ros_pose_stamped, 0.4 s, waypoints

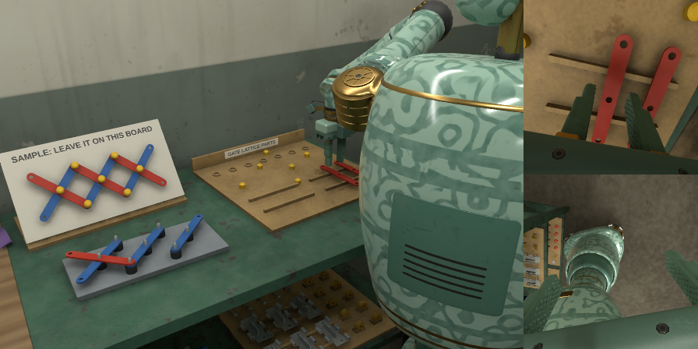R 344 -202 332, 0 0 -100, 0 -100 0, 110. L 365 441 64, 0 0 -100, 93 -36 0, 32. Base. Camera -804 -140 628, 74 53 -42, 57 -82 -3
right_pose: {position: {x: 0.3442, y: -0.2018, z: 0.3317}, orientation: {x: -1.000, y: 0.000, z: 0.001, w: 0.000}}
right_gripper: {position: 0.1100}
left_pose: {position: {x: 0.3651, y: 0.4415, z: 0.0639}, orientation: {x: -0.826, y: -0.564, z: 0.000, w: 0.002}}
left_gripper: {position: 0.0323}
base: {forward: 0.0000, left: 0.0000, turn_left: 0.000}

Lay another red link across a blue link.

right_pose: {position: {x: 0.3439, y: -0.2011, z: 0.3317}, orientation: {x: -1.000, y: 0.000, z: 0.001, w: 0.000}}
left_pose: {position: {x: 0.3678, y: 0.4420, z: 0.0306}, orientation: {x: -0.826, y: -0.563, z: 0.000, w: 0.001}}
